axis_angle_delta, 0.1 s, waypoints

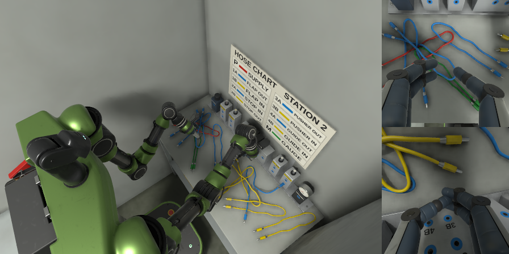R 668 -6 55, 6 24 -97, -3 97 24, 0, tips 0 2 140, 12 3 144, -12 2 145. L 514 224 142, 47 0 -88, -8 -100 -4, 25, tips 0 21 145, 12 -21 147, -12 -21 147. Base. Camera 212 -380 1277, 22 48 -85, 83 -54 -10

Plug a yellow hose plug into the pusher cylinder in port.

right position: -0.2 0.0 0.0; rotation: 0.28 0.02 0.96 0.7; thumb: 0.0 1.7 -1.1; index: 0.0 -1.6 -0.9; middle: 0.0 -1.7 -1.0
left position: 0.0 0.0 0.0; rotation: 0.99 0.11 -0.01 0.1; gripper: 2.5; thumb: 0.0 0.0 0.0; index: 0.0 -0.1 0.0; middle: 0.0 -0.1 0.0
base: 0.0 0.0 0.0
